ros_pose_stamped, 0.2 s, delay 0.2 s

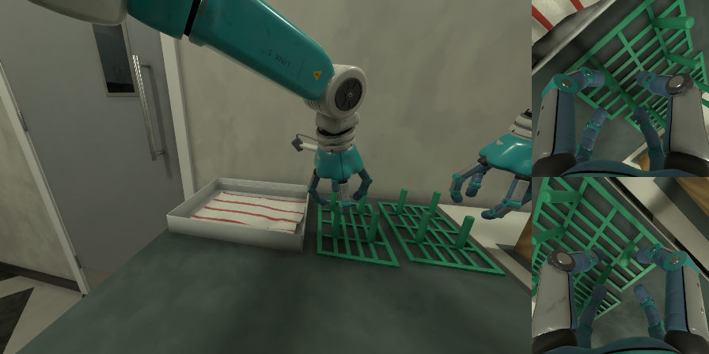R 551 -351 112, 22 10 -97, -95 25 -19, 51, tips 0 -32 124, 32 0 123, 0 32 123, -32 0 123. L 563 -101 102, 30 -22 -93, 95 6 29, 50, tips 0 32 123, 31 0 123, 0 -32 123, -32 0 123. Base. Head 6 20. Camera 169 9 287, 93 9 -34, 10 -100 0
right_pose: {position: {x: 0.5511, y: -0.3507, z: 0.1118}, orientation: {x: -0.610, y: 0.783, z: -0.030, w: 0.117}}
right_gripper: {position: 0.0506}
right_thumb: {thumb_x: 0.0000, thumb_y: -0.0320, thumb_z: 0.1235}
right_index: {index_x: 0.0318, index_y: 0.0000, index_z: 0.1234}
right_middle: {middle_x: 0.0000, middle_y: 0.0320, middle_z: 0.1233}
right_ring: {ring_x: -0.0322, ring_y: 0.0000, ring_z: 0.1232}
left_pose: {position: {x: 0.5625, y: -0.1015, z: 0.1023}, orientation: {x: 0.685, y: 0.703, z: 0.025, w: 0.189}}
left_gripper: {position: 0.0500}
left_thumb: {thumb_x: 0.0000, thumb_y: 0.0316, thumb_z: 0.1233}
left_index: {index_x: 0.0314, index_y: 0.0000, index_z: 0.1232}
left_middle: {middle_x: 0.0000, middle_y: -0.0318, middle_z: 0.1230}
left_ring: {ring_x: -0.0317, ring_y: 0.0000, ring_z: 0.1232}
base: {forward: 0.0000, left: 0.0000, turn_left: 0.000}
head: {pan: 0.100, tilt: 0.351}

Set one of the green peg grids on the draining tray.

right_pose: {position: {x: 0.5532, y: -0.3517, z: 0.1073}, orientation: {x: -0.610, y: 0.783, z: -0.031, w: 0.117}}
right_thumb: {thumb_x: 0.0000, thumb_y: -0.0319, thumb_z: 0.1236}
right_index: {index_x: 0.0317, index_y: 0.0000, index_z: 0.1234}
right_middle: {middle_x: 0.0000, middle_y: 0.0324, middle_z: 0.1236}
right_ring: {ring_x: -0.0312, ring_y: 0.0000, ring_z: 0.1232}
left_pose: {position: {x: 0.5640, y: -0.1057, z: 0.0979}, orientation: {x: 0.685, y: 0.703, z: 0.025, w: 0.190}}
left_gripper: {position: 0.0501}
left_thumb: {thumb_x: 0.0000, thumb_y: 0.0319, thumb_z: 0.1234}
left_index: {index_x: 0.0319, index_y: 0.0000, index_z: 0.1233}
left_middle: {middle_x: 0.0000, middle_y: -0.0325, middle_z: 0.1231}
left_ring: {ring_x: -0.0322, ring_y: 0.0000, ring_z: 0.1233}
